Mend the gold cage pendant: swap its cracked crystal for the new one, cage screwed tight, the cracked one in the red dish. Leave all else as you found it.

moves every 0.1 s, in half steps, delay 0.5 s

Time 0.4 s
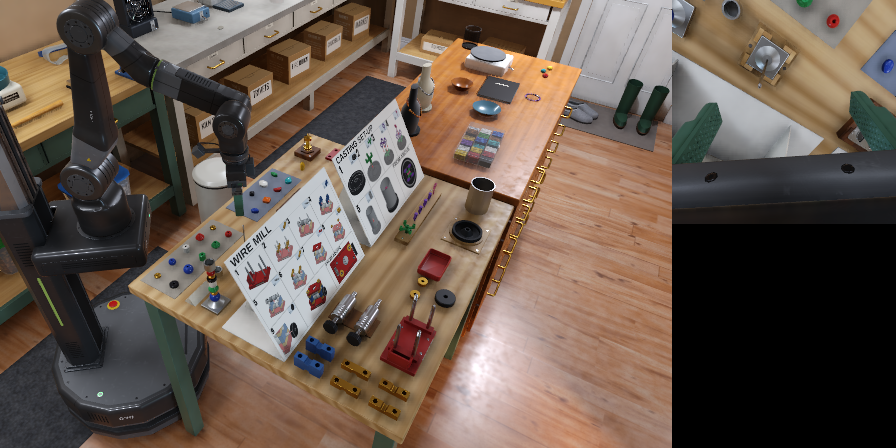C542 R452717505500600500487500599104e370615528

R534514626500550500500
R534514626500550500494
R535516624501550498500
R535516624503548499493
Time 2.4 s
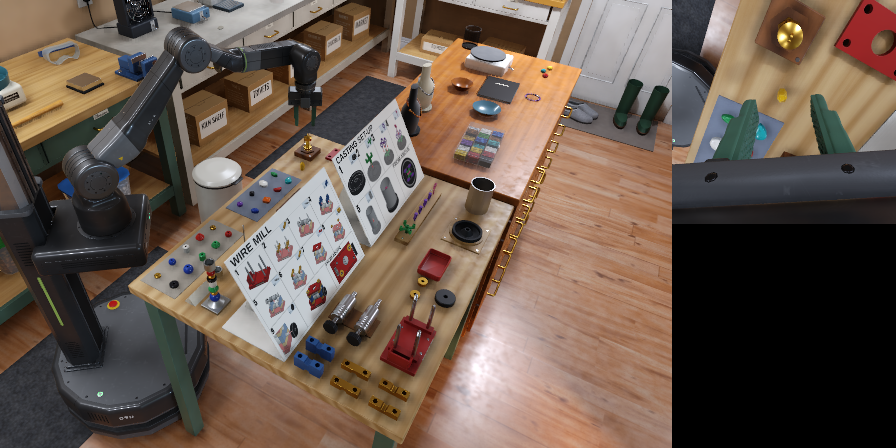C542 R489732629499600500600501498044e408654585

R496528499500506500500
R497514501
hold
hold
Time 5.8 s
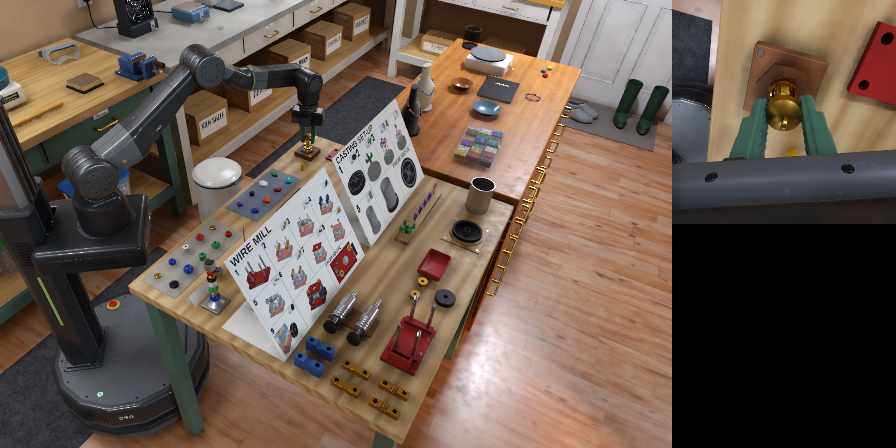C542 R490755635500600500599500486027e412666592

R496502501500382500500
R494500500499382502500
R494500500497384501500
R494502498497384501500
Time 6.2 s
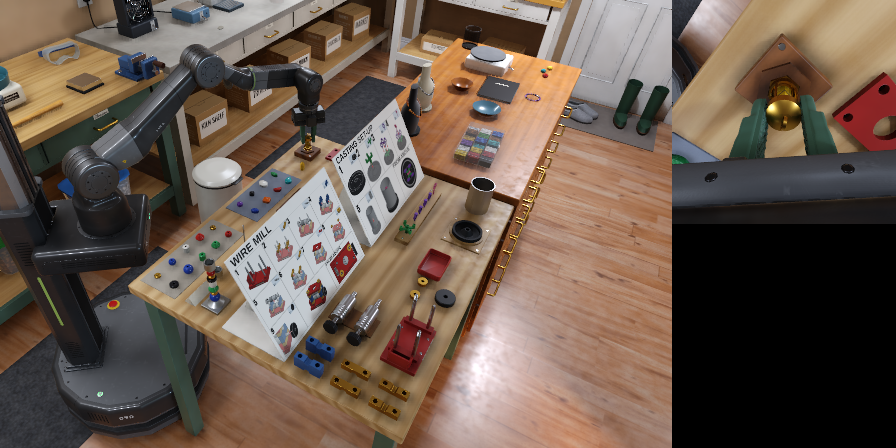C542 R490755635500600500585500552027e412666592

R494502498498382499500
R496502499498382499500
R496502499497382501500
R496502499497384501500
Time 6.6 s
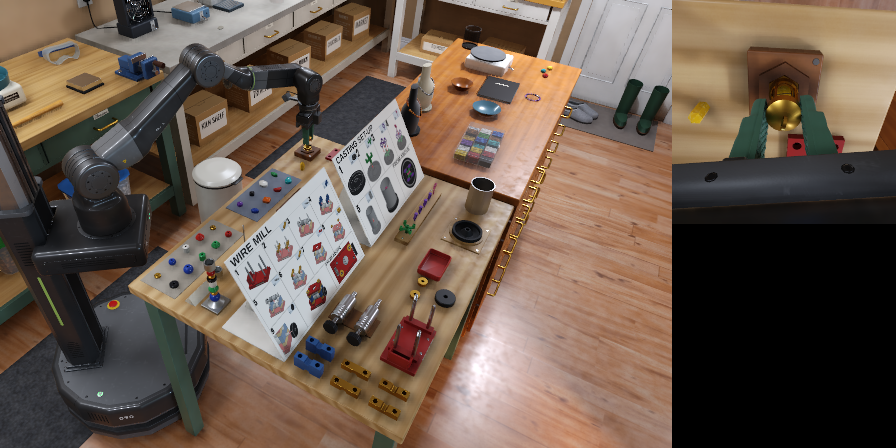C542 R490755636500600501515499599027e412666592

R496502499498384499500
R496502499498382499500
R496502499498382499500
R496502499500384500500
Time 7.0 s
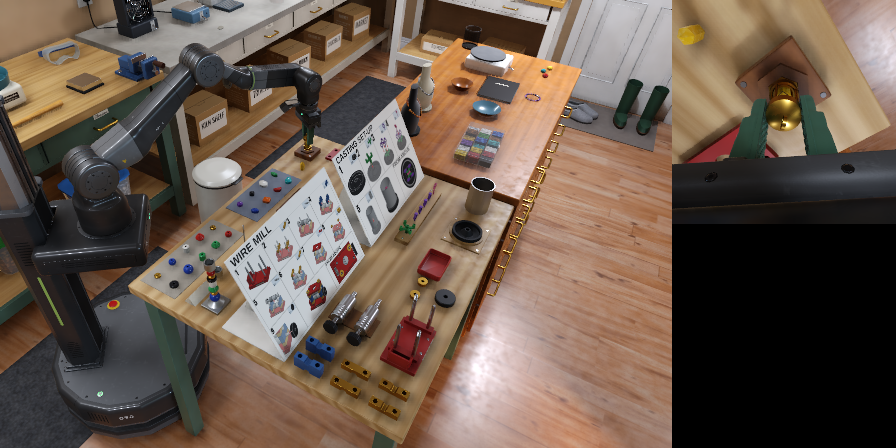C542 R490755636500600501434500575027e412666592

R498502499500384500500
R498502499498382499500
R498502499498382499500
R498502499498386499500
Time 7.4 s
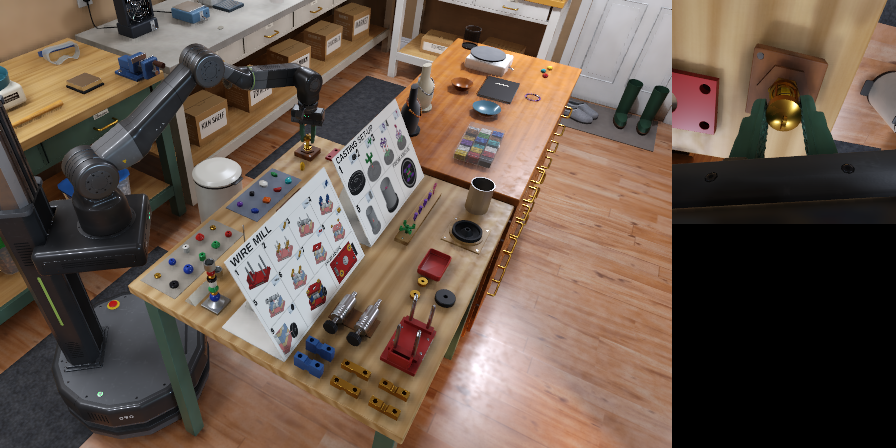C542 R490755636500600500400500498027e412666592

R498502499500402500500
R498502499500424500500
R498502499501458498500
R498502499499486497500
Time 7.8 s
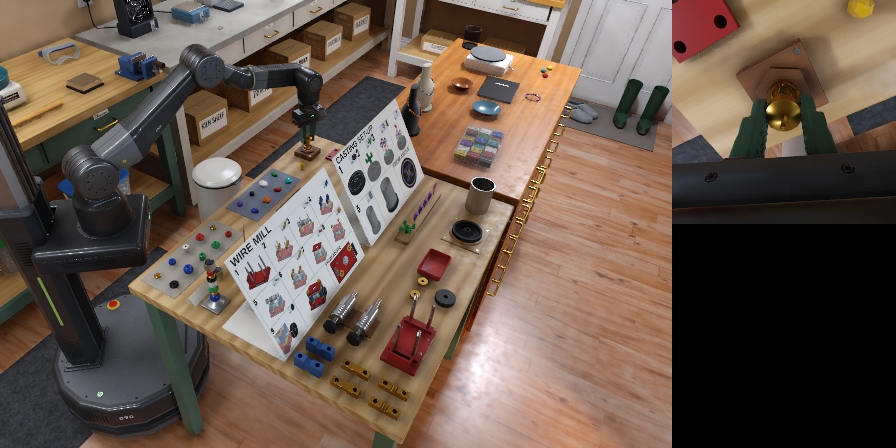C542 R490755636500600500437500422027e412666592

R498502499498498499500
hold
hold
R496502499499500497514
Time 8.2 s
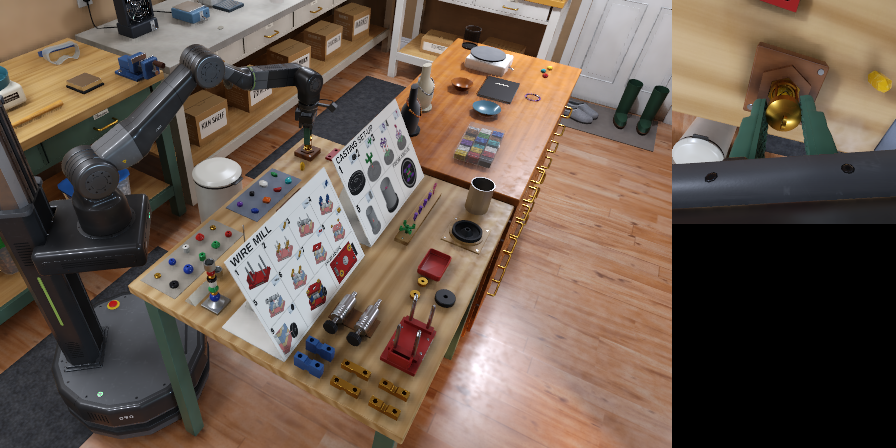C542 R490755636499600500497500400027e412666592

R496502499499500497510
R498502499500502500500
hold
hold
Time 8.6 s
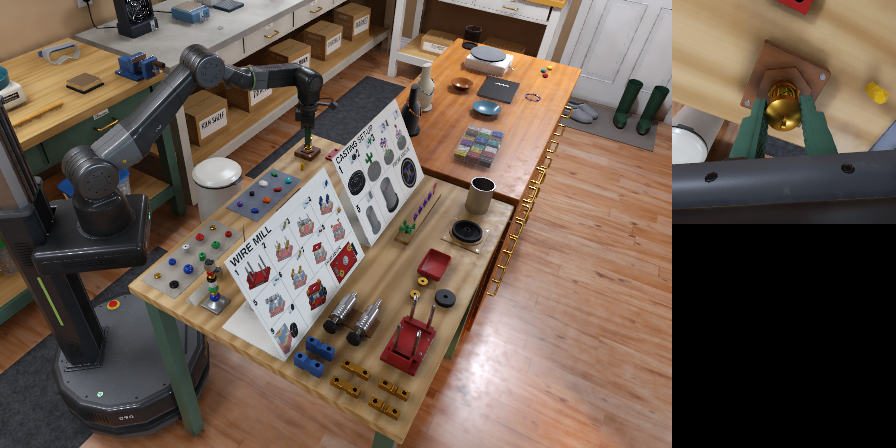C542 R490755636500600500500500400027e412666592

R496500501
R496500501498506499500
R496500501498530499500
R497502501500558500500
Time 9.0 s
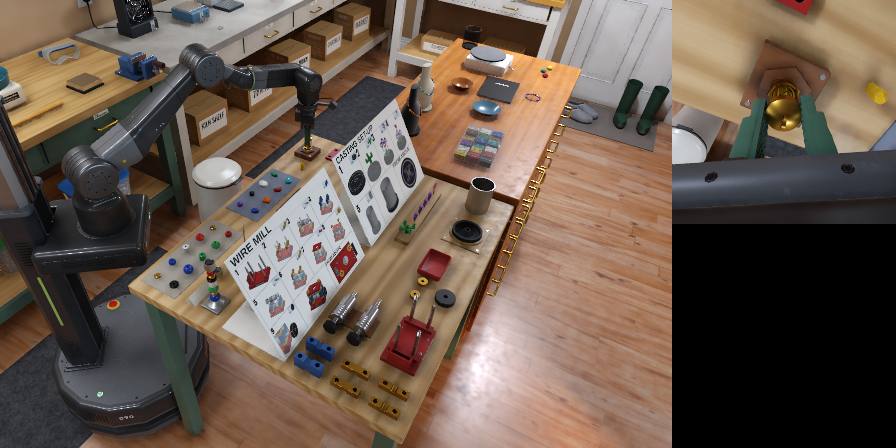C542 R490755635500600501500501400027e412666592

R497502501500586500500
R496502501500606500500
R496502501500616500500
R496500501500618500500
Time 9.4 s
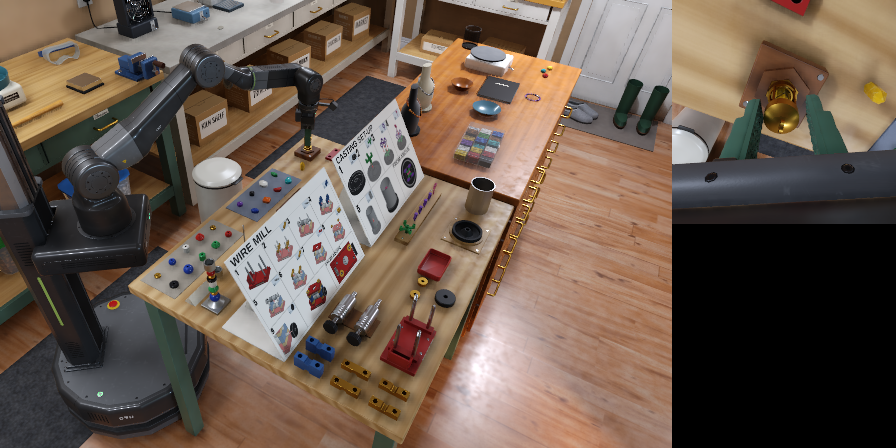C542 R490754635500600500495500400037e412666592

R497502501498618499500
R497502501498616499500
R496502501500616500500
R496502501500618500500
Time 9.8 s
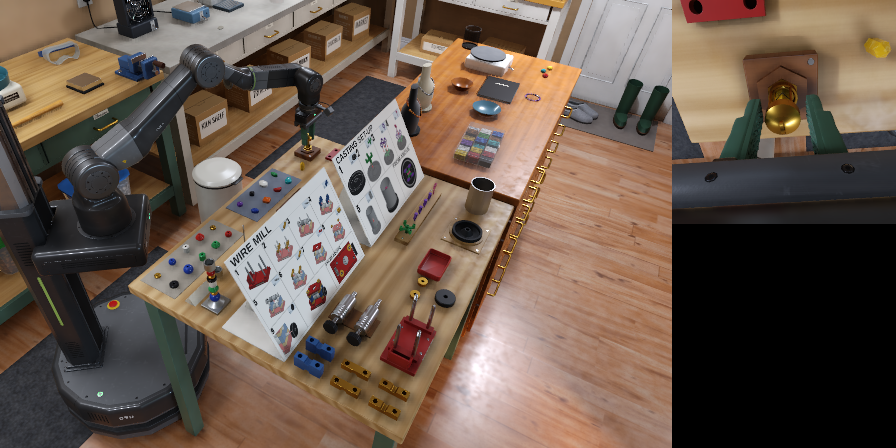C542 R490755635500600500434500425037e412666592

R497502501500618500500
R497502501500618500500
R497500501500618500500
R497500501500616500500
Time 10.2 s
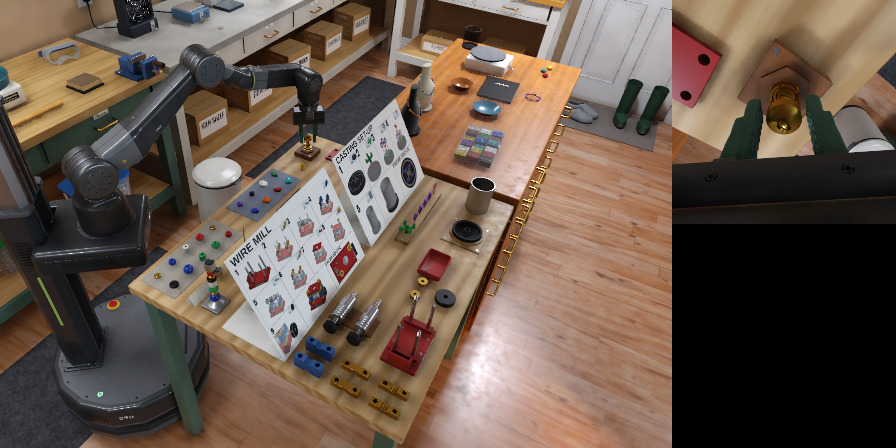C542 R490755635500600500400500501037e412666592

R497502501500616500500
R497502501500618500500
R496502501500618500500
R496502501500616500500
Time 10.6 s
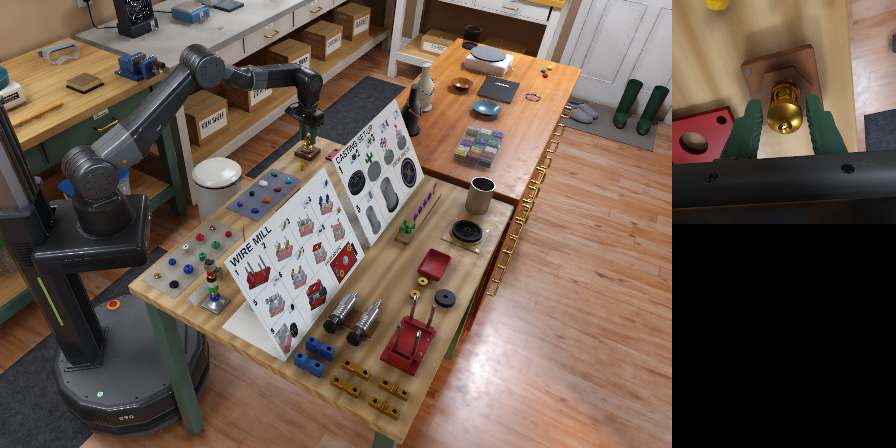C542 R490755635500600500437500578037e412666592

R496500501500616500500
R497500501500618500500
R497500501500618500500
R497502501498614499500
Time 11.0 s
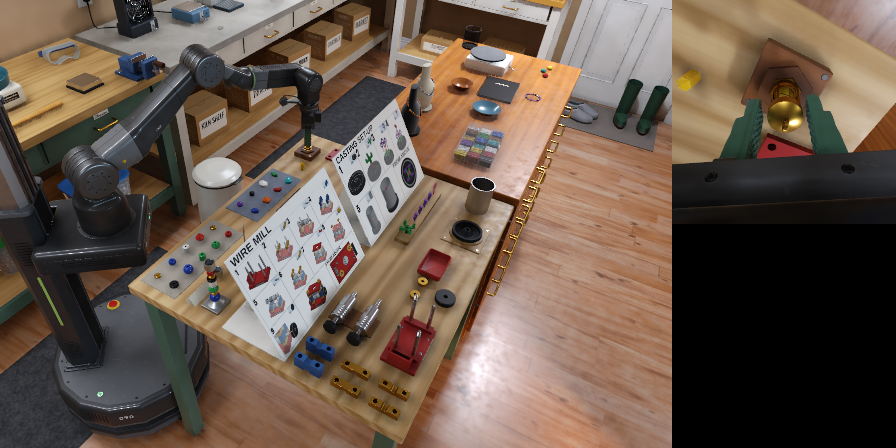C542 R490755635500600500519500598037e412666592

R496502501498598499500
R496502501500576500463
R498500499501544498500
hold
